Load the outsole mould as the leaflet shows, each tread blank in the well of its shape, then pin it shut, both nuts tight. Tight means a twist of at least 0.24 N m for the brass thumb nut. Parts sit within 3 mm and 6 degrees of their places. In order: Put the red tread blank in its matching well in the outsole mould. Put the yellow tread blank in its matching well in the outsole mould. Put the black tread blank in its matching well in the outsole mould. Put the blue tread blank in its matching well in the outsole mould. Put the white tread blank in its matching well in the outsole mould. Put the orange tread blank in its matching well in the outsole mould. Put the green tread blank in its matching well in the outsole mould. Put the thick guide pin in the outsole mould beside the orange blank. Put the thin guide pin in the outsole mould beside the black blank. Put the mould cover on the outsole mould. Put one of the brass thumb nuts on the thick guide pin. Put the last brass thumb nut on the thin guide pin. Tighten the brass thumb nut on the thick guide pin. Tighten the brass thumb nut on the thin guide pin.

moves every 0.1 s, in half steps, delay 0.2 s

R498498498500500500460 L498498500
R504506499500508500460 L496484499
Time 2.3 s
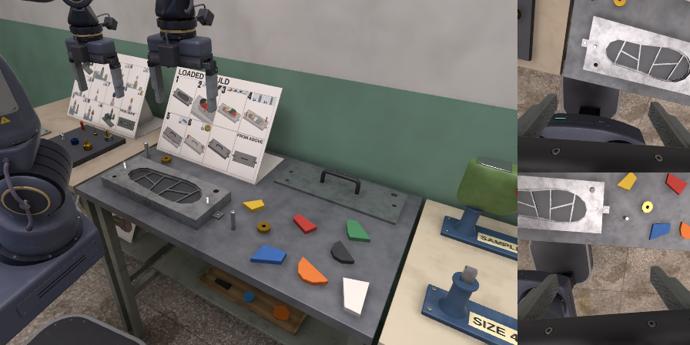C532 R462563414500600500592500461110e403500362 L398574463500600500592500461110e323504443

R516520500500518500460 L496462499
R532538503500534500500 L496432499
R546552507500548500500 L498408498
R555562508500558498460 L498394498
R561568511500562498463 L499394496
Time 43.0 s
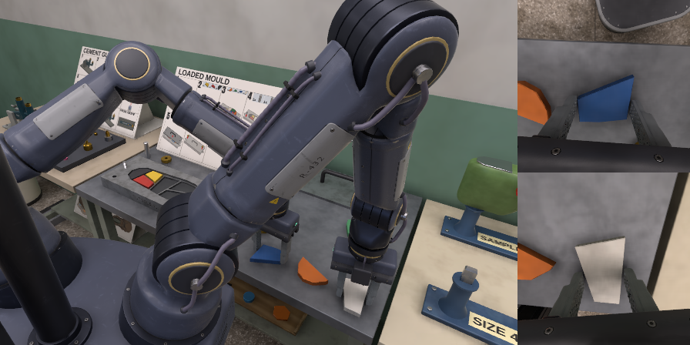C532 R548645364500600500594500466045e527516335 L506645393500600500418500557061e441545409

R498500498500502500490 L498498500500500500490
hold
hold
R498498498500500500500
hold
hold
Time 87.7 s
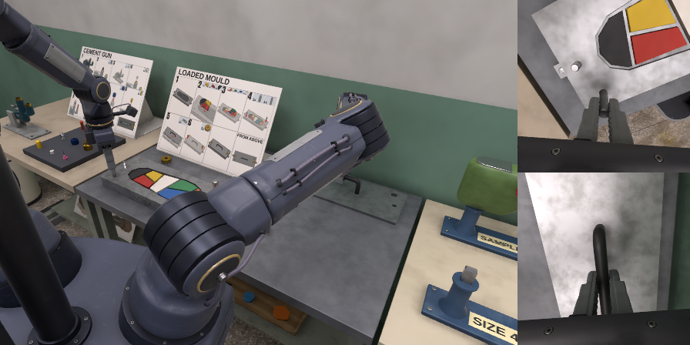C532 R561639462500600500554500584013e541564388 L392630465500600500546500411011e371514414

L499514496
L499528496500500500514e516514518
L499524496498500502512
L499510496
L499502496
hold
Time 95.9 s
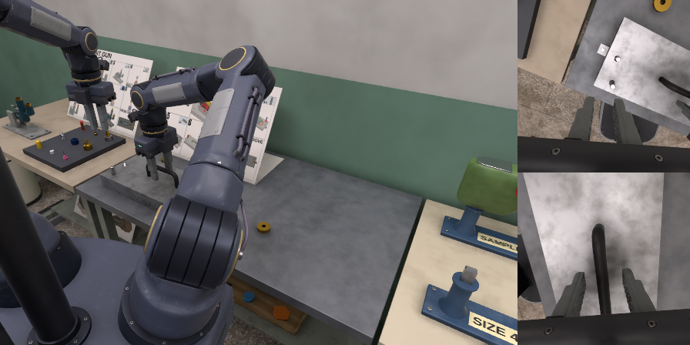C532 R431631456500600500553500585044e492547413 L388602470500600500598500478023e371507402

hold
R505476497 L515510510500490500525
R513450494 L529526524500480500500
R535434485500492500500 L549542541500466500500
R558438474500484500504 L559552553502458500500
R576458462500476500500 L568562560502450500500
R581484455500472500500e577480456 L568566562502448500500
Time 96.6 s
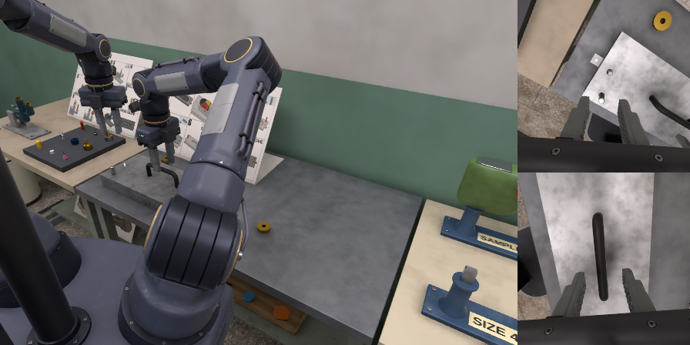C532 R435621454500600500550500586044e495543410 L395609476500600499600500495041e377510408

R586504450500468500500e581490455 L570570564502448498500
R591514446500464500500e580494449 L568570564502450498500
R597518443498462500500e579494441 L564566560500452500500
R606520440498460500500e580496433 L559560553500454500500
R604524440500458500500e575496428 L547544539502464498500
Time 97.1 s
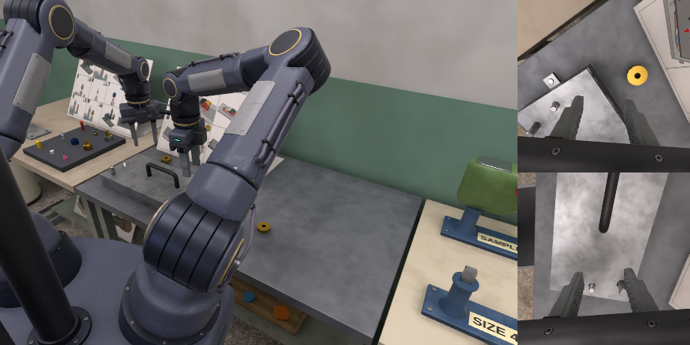C532 R458620442500600501524499597048e514537397 L413627493500600500592501540048e395526425

R602528436500458498500e569498425 L533530525502476498500
R596528439500460498500 L518512513502488498500
R586526450500464500500 L505502505
R571524458498470500500
R560524462498474500500 L498498500
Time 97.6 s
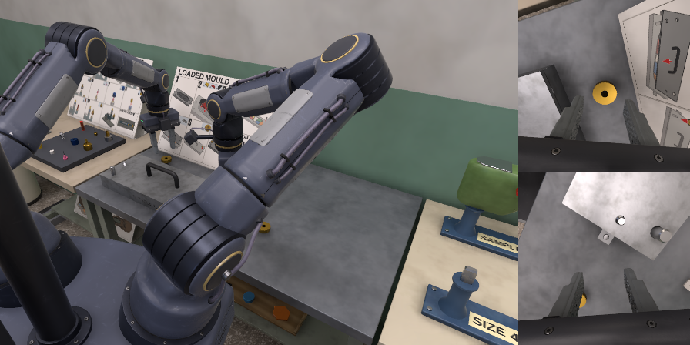C532 R483627427500600501489499599048e533535378 L422635501500600499580500560048e404540433

R555522465500476500500
R555522465500478498500e527510455
R549522471500482498500
R535520479500488500500
R518512486500494500500
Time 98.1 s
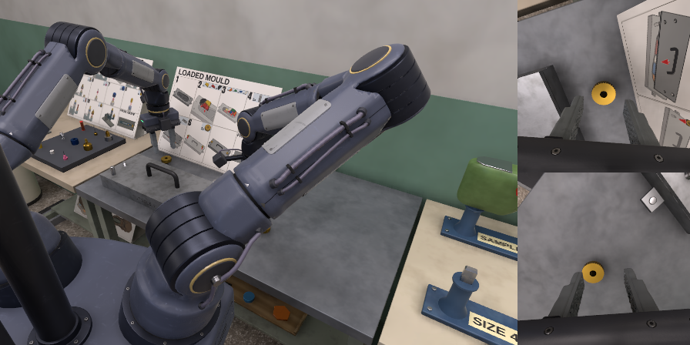C532 R499633418500600500467500594048e541536364 L422635501500600500580500560048e404540433

hold
hold
R500498500
hold
hold
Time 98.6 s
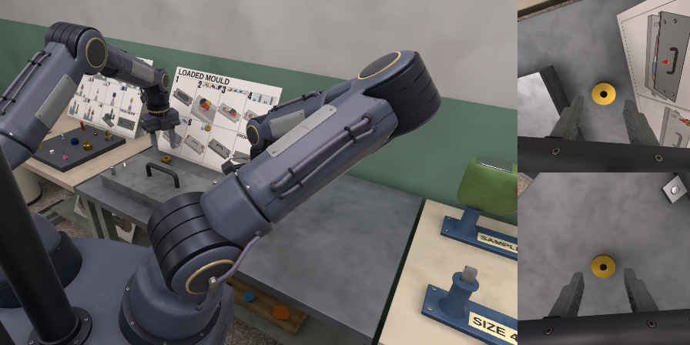C532 R503635416500600500463500593048e543537361 L422635501500600500580500560048e404540433

R498498500
R496498501 L496498499
hold
hold
hold
R499522496 L500522498
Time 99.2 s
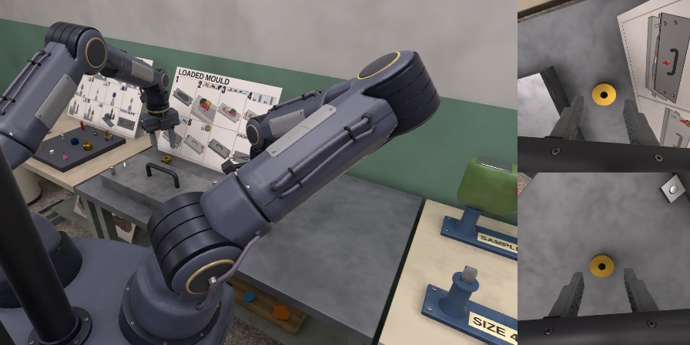C532 R503635416500600500463500593048e543537361 L422635501500600500580500560048e404540433

R499546494 L500546498
R499552494 L500554500
R501542496 L498542500500498500500
R501524496 L498524500
R498508498 L498508498
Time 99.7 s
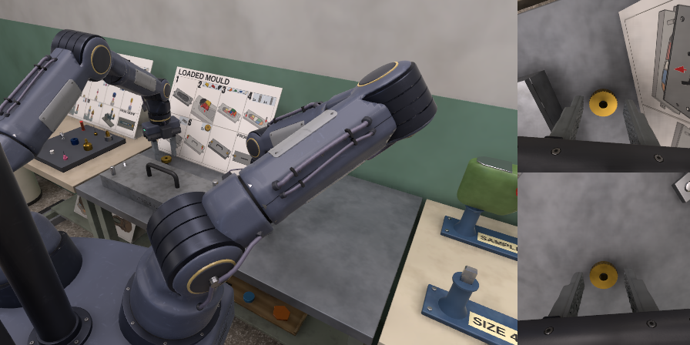C532 R503644415500600500463500593048e544541364 L422644501500600500580500560048e405544435

hold
R498498498500500500460 L498498498500500500460
R500498498500500500460 L498498498500500500460
R500498498500500500460 L498500498500500500460
R500498500500500498460
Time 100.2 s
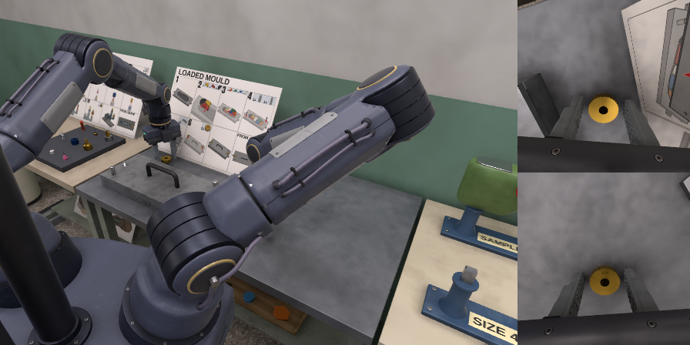C532 R503646415500600500463500593047e545543366 L422646501500600500580500560048e405546436

L500498498500500500460
L500498498500500500490
L498498498500500500490
L498498500500500500490
hold
hold
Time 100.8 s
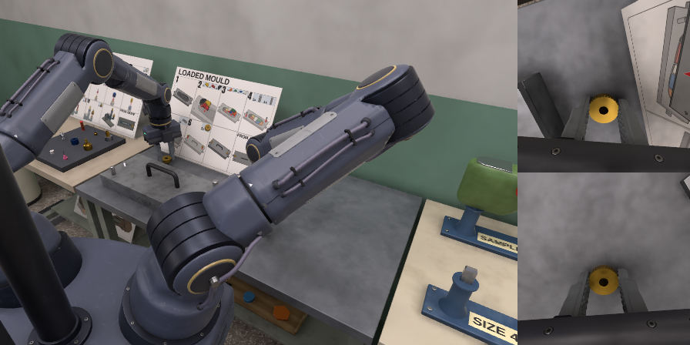C532 R503646415500600500463500593033e545543366 L422646501500600499580501560032e406546436

hold
L498498498
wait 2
R490480501500496500500 L494474499
R481460505500492500500e494488497 L488446500
R468454514500486500500 L475420490502492500500
R459464518500480500500 L461416476500480500500
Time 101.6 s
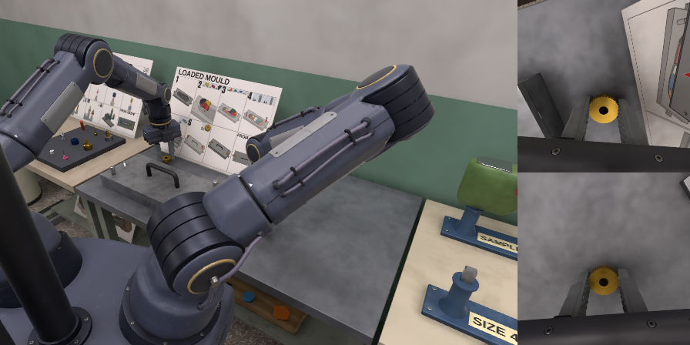C532 R502645415500600500462500593033e544542366 L422645501500600499580501560032e405545436

R451470521500476500500 L444430456500464500500
R447472521500476500500 L432454440500454500500
R444472522500476500500 L427470431500452500500
R444472522500476500500 L434476438498456500500
R444472522500474502500 L450484452498466500500
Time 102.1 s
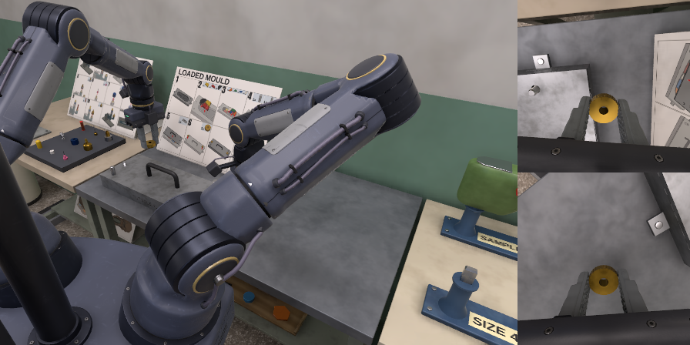C532 R492636420500600500447500585033e541540371 L411627493500600500564500577032e399528426

R447474521500476500500e484510538 L464490467500476500500
R457480516500482500500e485510532 L477492477500484500500
R468484512502486500500 L479492479500486500500
R477488507500490500500 L481492479500486500500
R479488505500490500500 L480496481500486502500
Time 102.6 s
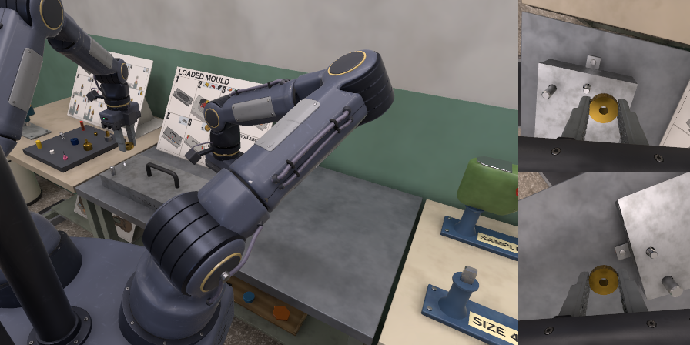C532 R479629426500600500431500572033e536541381 L399624482500600500541500591032e394519418

R479486507500490500500 L482502483500488502500
R479486509500490500500 L488506486500492500500
R477486509500490500500 L493504493500494500500
R477488507500490500500
R479488507502490500500 L498500498
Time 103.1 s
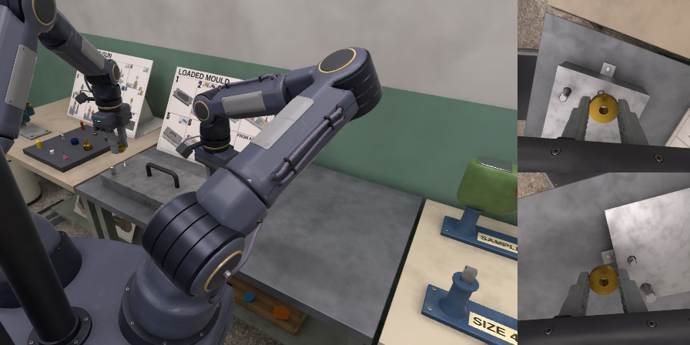C532 R473626428500600500424500565033e533541385 L395624478500600500530500595032e393517416

R479490507502490500500
R479490507500490500500
R477492507500488500500
R481496507500490500500
R485502506500492500500
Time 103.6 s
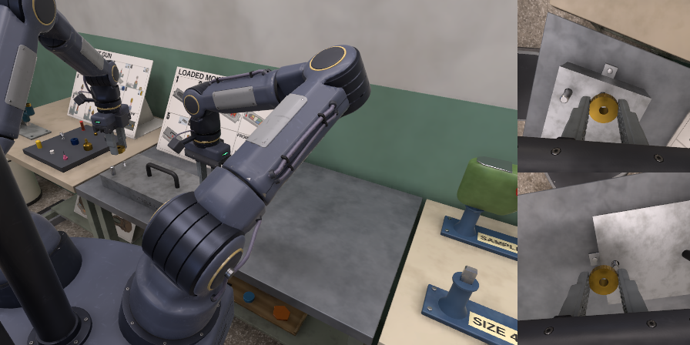C532 R468624430500600500419500558033e529542388 L394624478500600500529500596032e393517416

R492502503
R496500499
hold
hold
hold
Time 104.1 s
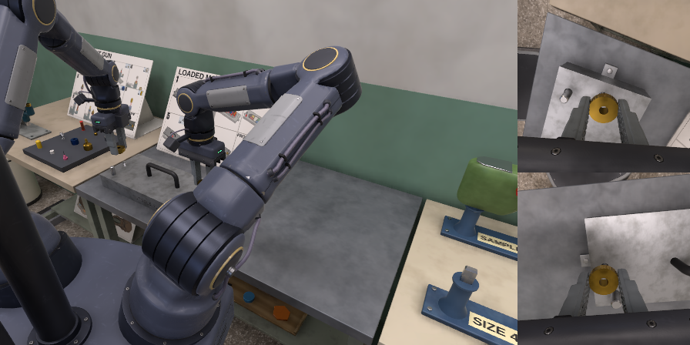C532 R464624432500600500415500553033e527543391 L394624478500600500529500596032e393517416

R501514504 L507512497
R503528508e504524515 L511526493
R503534508 L511534493
R503528507 L507528497500500498500
R500516502 L502518498
hold
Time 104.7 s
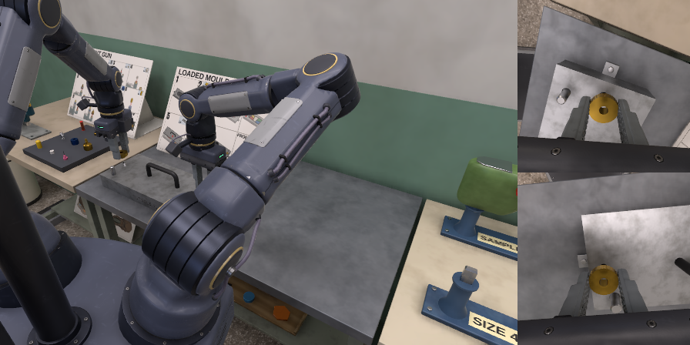C532 R465629433500600500415500553033e528546393 L396629477499600500529500596032e395519418

R500500498
hold
hold
L500498498
hold
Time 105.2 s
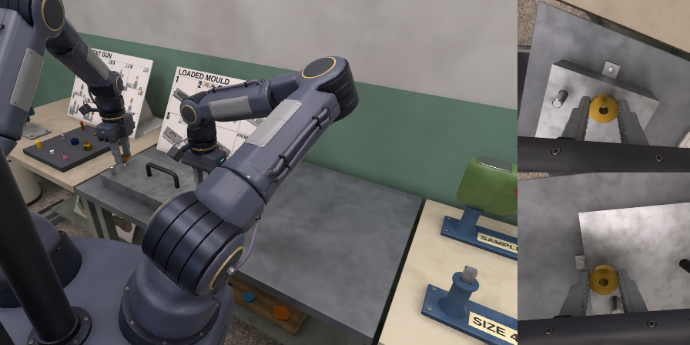C532 R465631434500600500415500553033e528547394 L396631477500600500529500596032e395520419

L503498496
hold
L500498498
hold
R498498498
hold
R501498496 L496498499
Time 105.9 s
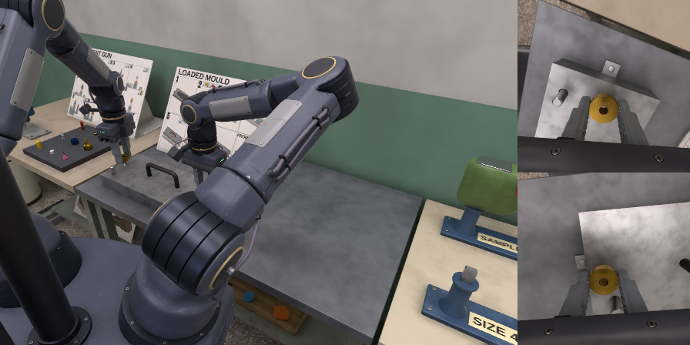C532 R465631434500600500415500553033e528547394 L397631477500600500529500596032e395520419

R501504496 L496506499
R501514496 L496516499
R498518498 L500518498
hold
L498502500
R498500498
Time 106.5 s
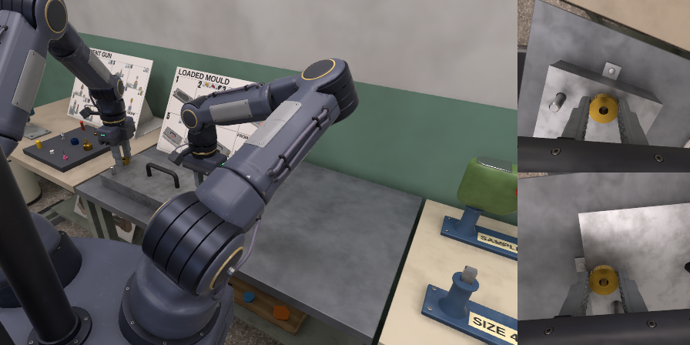C532 R465634434500600500415500553033e528548395 L396634477500600500529500596032e395521420

hold
R498500498500524500500 L498502500502526500500
R498500500500570500500e494488499 L498500500502574500500
R500498500500604500500 L498500500500608500500
R500498500500618500500 L500500500500622500500
R500498500500620500500e484476496 L500500498502624500500
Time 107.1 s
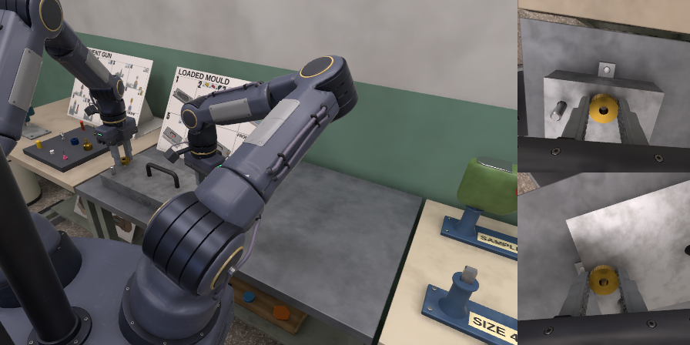C532 R465634434500600500435500576033e527547395 L396634477500600500558500581032e393521421

R500498500500620500500 L500498498502624500500
R500498500500618500500 L502498498500622500500
R500498500500618500500e480474497 L502498498500624500500
R500500500500618500500 L502498498500622500500
R500500500500620500500 L500498498500624500500
